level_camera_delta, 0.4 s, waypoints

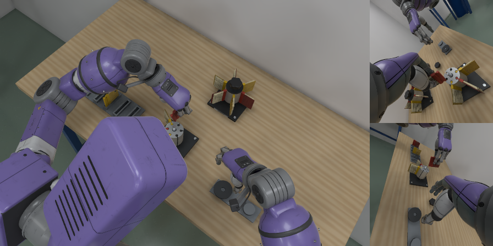R 147 850 298, -1 100 2, -38 -2 92, 73, tips 15 3 125, 24 91 126, 6 91 125, -10 40 66. L 10 845 498, 20 96 17, -78 5 62, 3, tips 15 -37 124, 23 -55 126, 6 -54 125, -10 -43 55. Base. Camera 1852, 3 88 47, 100 -3 0

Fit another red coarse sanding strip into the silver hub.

R500500500500500500501t500500500i500500499m500501500r500500500 L510504494501500498497t501488496i499507498m499506498r500501501 B500500500
